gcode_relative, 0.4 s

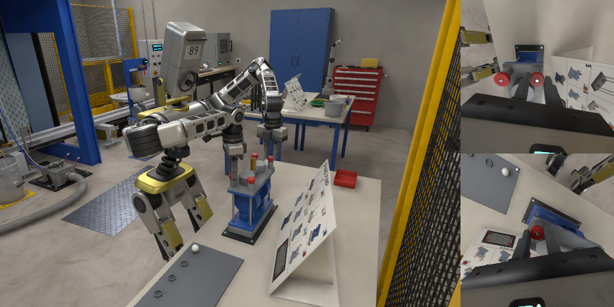R 387 -109 247, 0 0 -100, -72 70 0, 28. L 431 99 247, 0 0 -100, 99 -11 0, 28. Base. Camera 877 -859 696, -51 77 -39, 83 55 -1

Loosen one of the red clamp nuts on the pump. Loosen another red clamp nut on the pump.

T1 G91 G1 X0.6 Y-0.8 Z-0.6 A0.1 B0.0 C-17.9 S40.0
T2 G91 G1 X-0.5 Y-0.4 Z-0.1 A0.0 B0.2 C-16.8 S43.3
